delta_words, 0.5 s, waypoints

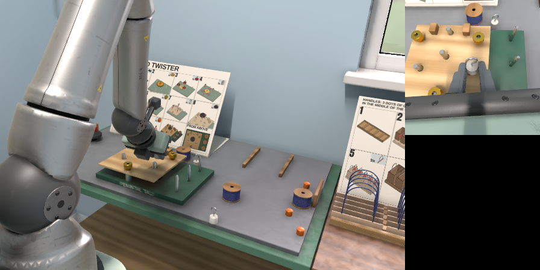R -105 428 900, 19 70 69, 95 3 -30, 19. Base. Camera 539, 2 38 93, 100 -5 0

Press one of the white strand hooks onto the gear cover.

R left 12 down 12 away 8 tipaway 7 tipright 4 close 19 B500500500
